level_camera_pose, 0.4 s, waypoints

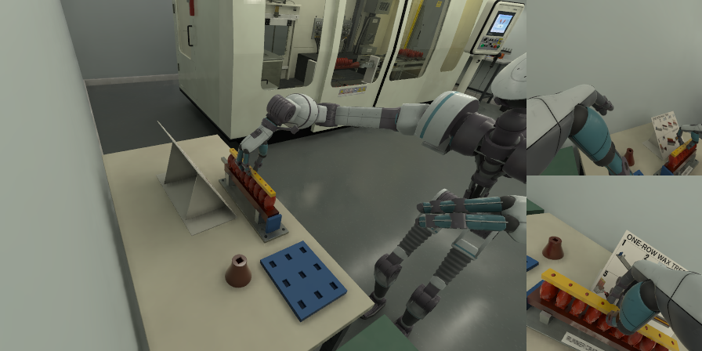R 9 588 864, -1 100 -2, -86 -2 -51, 13, tips 21 39 153, 33 73 155, 8 73 154. L 367 313 352, -49 65 58, 87 38 30, 119, tips 21 14 152, 30 -130 154, 6 -130 154. Base. Camera 769, 5 58 81, 100 -9 0
R502647466499600498414498449013t500500500i500500500m500500500 L592578338451565558587538530119t500500500i500500500m500500500 B500500500

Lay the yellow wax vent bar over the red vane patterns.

R502647466499600498414498449016t500499500i500501500m500501500 L592578338451565558587539530119
